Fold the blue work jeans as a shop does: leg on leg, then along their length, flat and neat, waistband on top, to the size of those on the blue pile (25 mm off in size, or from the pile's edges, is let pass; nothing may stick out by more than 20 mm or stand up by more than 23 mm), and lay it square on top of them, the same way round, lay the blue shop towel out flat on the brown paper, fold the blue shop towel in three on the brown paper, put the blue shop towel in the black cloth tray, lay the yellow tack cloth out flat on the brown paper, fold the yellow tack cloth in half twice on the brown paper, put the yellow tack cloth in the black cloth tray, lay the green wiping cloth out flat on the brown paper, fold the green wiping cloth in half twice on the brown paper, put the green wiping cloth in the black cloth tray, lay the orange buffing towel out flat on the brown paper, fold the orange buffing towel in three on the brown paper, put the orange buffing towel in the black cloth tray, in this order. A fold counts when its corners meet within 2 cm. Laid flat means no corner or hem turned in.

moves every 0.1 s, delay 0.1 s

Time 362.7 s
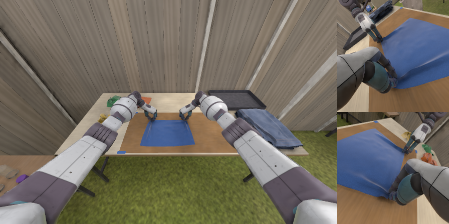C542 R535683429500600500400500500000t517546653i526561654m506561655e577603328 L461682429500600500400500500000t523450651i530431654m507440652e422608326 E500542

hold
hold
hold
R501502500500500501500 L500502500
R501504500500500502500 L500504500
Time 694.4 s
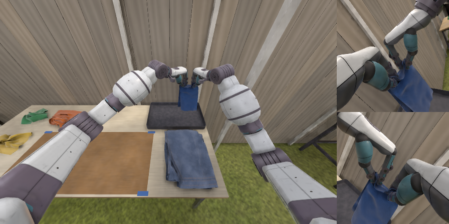C542 R543597433485590542473455585000t520542654i527562654m507563656e605620302 L526597433534590529434544439000t520452654i532435656m506435655e408594329 E500542

R503510526 L496511526
R504511526501502500500 L497512527501498500500
R503510526502502500500 L497511527501497500500
R503511526502502499500 L497511527
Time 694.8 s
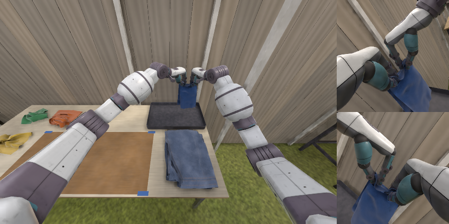C542 R543601445486589544475454585000t520542654i527562654m507563656e600618307 L526601445534589531436546438000t520452654i532435656m506435655e415593331 E500542

R502510526501502499500 L496510526502498500500
R502510526501502500500 L496510526502497500500
R502511525502502500500 L496512526e514493506
R503511525502502499500 L497511526501498500500
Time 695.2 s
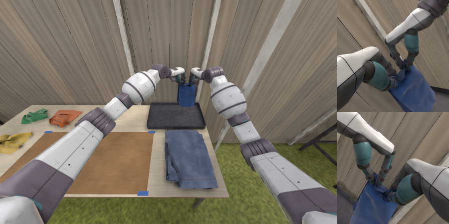C542 R543605456486588545477453585000t520542654i527562654m507563656e595616312 L526605456534588534439548437000t520452654i532435656m506435655e422592334 E500542

R504510526502502499500 L497510526501497500500
R503510526 L497511526501497500500
R503511526501502500500 L497511527
R503511525 L497511526501498501500
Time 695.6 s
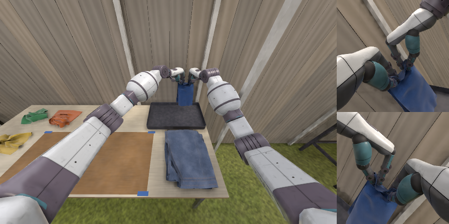C542 R543609467487587547478451584000t520542654i527562654m507563656e589613317 L526610467535587535441549436000t520452654i532435656m506435655e430589336 E500542

R503512519501502499500 L497511520501497501500
R503512513 L497512514501498501500
R502514508501501499500 L496513509
R502513505 L496513506
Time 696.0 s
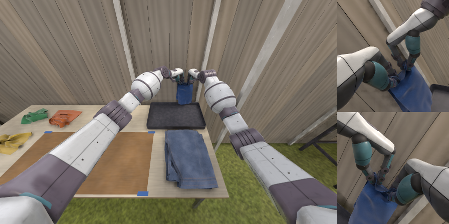C542 R543614475487587548479450584000t520542654i527562654m507563656e584610320 L526614474534587536442550436000t520452654i532435656m506435655e440586338 E500542

R502514504 L497514504
R503514504 L497515504
R503514502 L497514503
R503513500 L497514501
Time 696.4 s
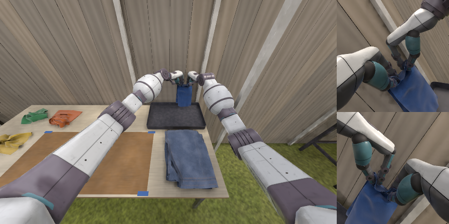C542 R543620476487586549479450584000t520542654i527562654m507563656e583611321 L526620476534587537442550436000t520452654i532435656m506435655e444587338 E500542

R503513498 L497513499
R503513497 L497512498
R503513497 L497512498
R503513497 L496513498
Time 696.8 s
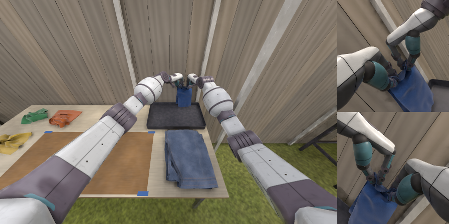C542 R543625476488586549479450584000t520542654i527562654m507563656e582613320 L526624476534587537442550436000t520452654i532435656m506435655e446589338 E500542

R503512497 L497513498
R503512497 L497513497
R503512495 L497512496
R503511493 L496511494
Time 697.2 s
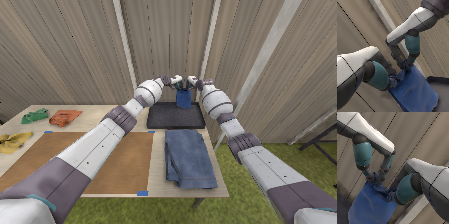C542 R543629474488586549479450584000t520542654i527562654m507563656e582615318 L526629474534587537442550436000t520452654i532435656m506435655e445592336 E500542

R503510492 L497510493500501500500
R503510492 L497510493
R503511492 L497510493e490506497
R503510493 L497510494500500501500
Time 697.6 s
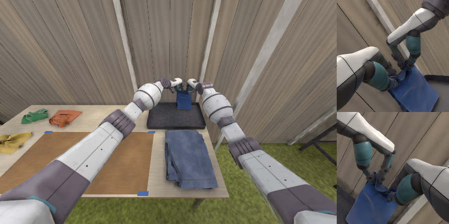C542 R543633471488586549479450584000t520542654i527562654m507563656e583619315 L526633471535586537441551437000t520452654i532435656m506435655e443596335 E500542

R503506496 L496507496
hold
L497502500
hold
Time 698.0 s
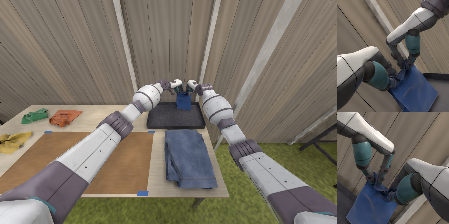C542 R543635470488586549479450584000t520542654i527562654m507563656e584620313 L526635470535586537441551437000t520452654i533435656m506435655e441597334 E500542

hold
hold
hold
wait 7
R503509493499500499500 L497509494499502502500
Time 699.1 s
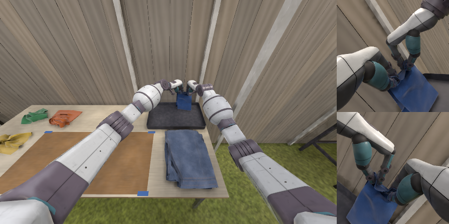C542 R543635470488586549479450584000t520542654i527562654m507563656e584620313 L526635470535586537441551437000t520452654i533435656m506435655e441597334 E500542

R503516485498500499500 L497516487498503502500
R503520482497500499500 L497520483498503502500
R503517483 L496517483499504502500
R503516483498500499500 L496517484499504502500
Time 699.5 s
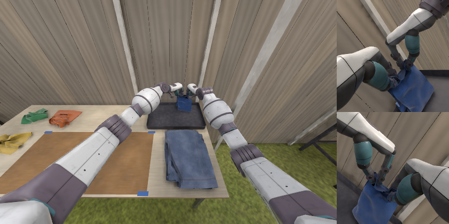C542 R543641464488588547479452585000t520542654i527562654m507563656e586624309 L526641464535588534437548439000t520452654i532435656m506435655e438601332 E500542

R503519482497500499500 L497519483498503502500
R503518483497500499500 L497519483498504503500
R503518483497500499500 L497518484498504503500
R503517483498499499500 L497518484498504502500
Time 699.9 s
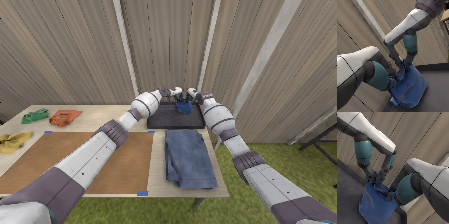C542 R543648456488589544478455586000t520542654i527562654m507563656e588629303 L526648457534589530433546442000t520452654i533435656m506435655e434606329 E500542

R503519482498499498500 L497519483498504502500
R503518482497499498500 L497518483498503502500
R503518482497499499500 L497517483498503503500
R503517482497499499500 L497517482498503503500e489506495
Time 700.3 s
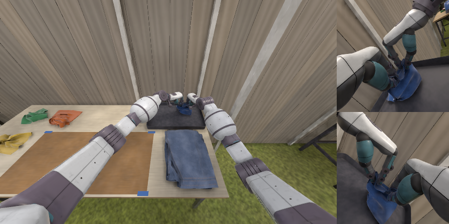C542 R543655449488590541476457587000t520542654i527562654m507563656e590633297 L526656449534590526429543444000t520452654i532435656m506435655e431611326 E500542

R503517481497498499500 L497517481498503503500
R503515481497497498500 L497517481498504503500
R503517481497497498500 L497517481498504503500
R503516482497498499500 L497516482498503503500
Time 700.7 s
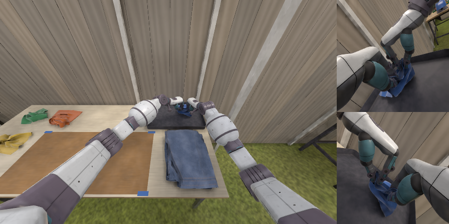C542 R543662440488592537473461588000t520542654i527562654m507562656e594636291 L526662441532592523425539447000t520452654i533435656m506435655e427614323 E500542

R504516481497498499500 L497516482498503503500
R504515481497498499500 L497516481498503503500
R504515482497498498500 L497515482498503502500
R503510489498498499500 L497510490
